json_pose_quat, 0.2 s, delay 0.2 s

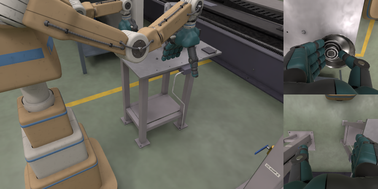R 659 -142 914, 0 0 -100, 0 100 0, 156, tips 0 -96 181, 43 93 184, 14 93 184, -14 93 184, -43 93 184. L 653 422 785, 10 0 -99, -99 0 -10, 45, tips 0 39 180, 43 -31 184, 14 -31 184, -14 -31 184, -43 -31 184. Camera 72 -784 1406, 38 67 -63, 87 -49 1
{"right": {"position": [0.659, -0.142, 0.914], "rotation": [0.001, -0.001, -1.000, 0.001], "gripper": 0.156, "thumb": [0.000, -0.096, 0.181], "index": [0.043, 0.093, 0.184], "middle": [0.014, 0.093, 0.184], "ring": [-0.014, 0.093, 0.184], "little": [-0.043, 0.093, 0.184]}, "left": {"position": [0.653, 0.422, 0.785], "rotation": [0.035, -0.706, 0.706, -0.036], "gripper": 0.045, "thumb": [0.000, 0.039, 0.180], "index": [0.043, -0.031, 0.184], "middle": [0.014, -0.031, 0.184], "ring": [-0.014, -0.031, 0.184], "little": [-0.043, -0.031, 0.184]}}

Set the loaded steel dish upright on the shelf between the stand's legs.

{"left": {"position": [0.653, 0.423, 0.785], "gripper": 0.057, "thumb": [0.000, 0.043, 0.180], "index": [0.043, -0.039, 0.184], "middle": [0.014, -0.039, 0.184], "ring": [-0.014, -0.039, 0.184], "little": [-0.043, -0.039, 0.184]}}
